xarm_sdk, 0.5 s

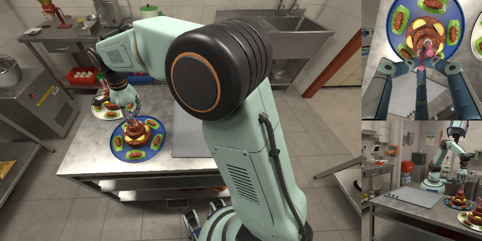R 476 250 1053, 0 0 -100, 95 -30 0, 8, tips 0 -13 146, 10 5 146, -11 5 146. Base. Head -20 52. Camera 45 185 1497, 59 -21 -78, -34 -94 0
arm.set_servo_cartesian([475.6, 249.7, 1052.7, 179.9, -0.1, 72.6])
arm.set_gripper_position(48)
arm.move_thumb(0.0, -12.9, 146.3)
arm.move_index(10.3, 4.7, 146.2)
arm.move_middle(-10.6, 5.4, 146.4)
base.move(0.0, 0.0, 0.0)
head.move(-19.6, 51.5)

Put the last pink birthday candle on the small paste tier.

arm.set_servo_cartesian([475.5, 249.7, 1044.4, 179.9, -0.1, 72.6])
arm.set_gripper_position(0)
arm.move_thumb(0.0, -8.5, 144.2)
arm.move_index(5.0, 1.8, 143.6)
arm.move_middle(-5.3, 2.4, 143.9)
base.move(0.0, 0.2, 0.0)
